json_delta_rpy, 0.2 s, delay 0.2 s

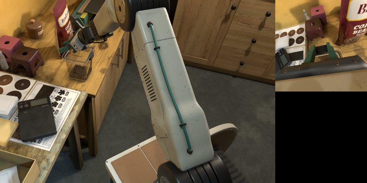R 253 -829 828, 55 -55 -63, -71 -71 0, 37. Camera 507 71 1583, -40 -52 -75, -85 52 9

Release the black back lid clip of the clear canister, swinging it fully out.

{"arm": {"position": {"x": -0.2, "y": 0.5, "z": -0.1}, "rotation": {"roll": -0.2, "pitch": -0.3, "yaw": 0.0}, "grip": 0.48}}
